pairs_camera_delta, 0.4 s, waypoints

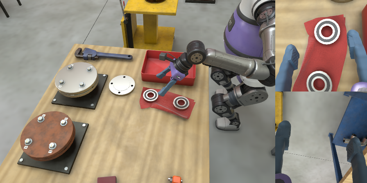R 297 -575 1246, 6 64 77, -20 76 -62, 100. L 102 -32 933, -55 54 63, -1 -76 65, 87. Camera 809, -6 -64 -77

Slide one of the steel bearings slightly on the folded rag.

R: position x=+0 y=+0 z=+0 rotation rx=+0.0 ry=+0.1 rz=-0.1 | L: position x=-35 y=+6 z=+26 rotation rx=+0.9 ry=+7.4 rz=+0.3
